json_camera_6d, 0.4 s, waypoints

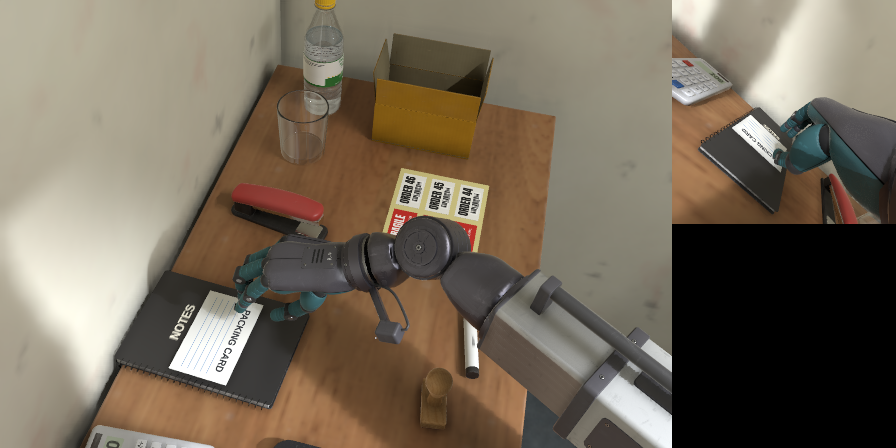R -80 106 953, -41 54 73, -90 -37 -23, 30, tips 13 37 122, 20 83 123, 4 82 123, -13 83 120, -28 79 107. Camera 1659, 4 -67 -74
{"arm": {"position": [-0.080, 0.106, 0.953], "rotation": [-0.143, 0.755, -0.640, -0.902, -0.366, -0.230], "gripper": 0.030, "thumb": [0.013, 0.037, 0.122], "index": [0.020, 0.083, 0.123], "middle": [0.004, 0.082, 0.123], "ring": [-0.013, 0.083, 0.120], "little": [-0.028, 0.079, 0.107]}}

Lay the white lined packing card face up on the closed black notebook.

{"arm": {"position": [-0.066, 0.083, 0.925], "rotation": [-0.142, 0.754, -0.641, -0.902, -0.365, -0.230], "gripper": 0.030, "thumb": [0.014, 0.037, 0.122], "index": [0.020, 0.083, 0.123], "middle": [0.004, 0.082, 0.123], "ring": [-0.013, 0.083, 0.120], "little": [-0.027, 0.079, 0.107]}}
